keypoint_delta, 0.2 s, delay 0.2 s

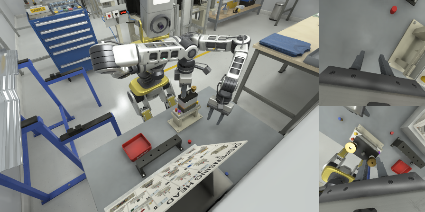R 90 478 532, 0 100 1, -8 1 -100, 25. L 256 647 492, -17 97 -19, -76 0 65, 42. Base. Camera 714, -3 73 68, 100 5 0

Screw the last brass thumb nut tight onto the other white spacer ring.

R500500500513500467487500533 L500500500500500500500500500
